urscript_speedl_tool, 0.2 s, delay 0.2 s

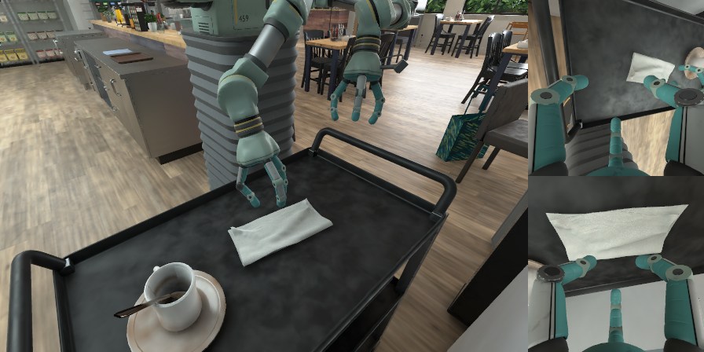R 11 370 444, 29 90 -33, 95 -31 -1, 65, tips 0 -40 147, 35 20 146, -35 20 146. L 226 252 617, -13 91 -39, -27 -41 -87, 90, tips 0 53 147, 46 -26 147, -46 -26 147. Camera 1279, -1 57 82, 100 2 0

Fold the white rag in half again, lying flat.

speedl(in_tool([0.034, 0.001, 0.131, 0.17, -0.09, -0.08]), a=5) # right
rq_move(138) # right
set_thumb([0.000, 0.000, 0.000]) # right
set_index([0.000, 0.000, 0.000]) # right
set_middle([0.000, 0.000, 0.000]) # right
speedl(in_tool([0.000, 0.000, 0.000, 0.00, 0.00, 0.00]), a=5) # left
rq_move(93) # left
set_thumb([0.000, 0.000, 0.000]) # left
set_index([0.000, 0.000, 0.000]) # left
set_middle([0.000, 0.000, 0.000]) # left
